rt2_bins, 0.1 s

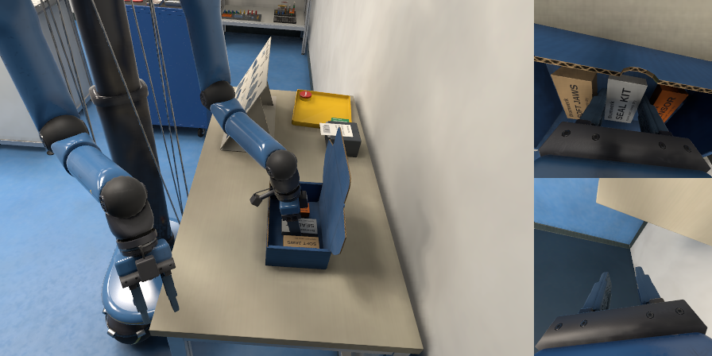R 664 -127 1032, 57 -2 -82, 3 100 0, 44. L 524 295 903, 14 22 -97, -84 54 0, 54. Base. Camera 1038 -158 1677, -62 41 -67, 51 86 6

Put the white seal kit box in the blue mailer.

0 128 128 128 128 128 128 136 128 128 128 128 128 128 68 128 128 128
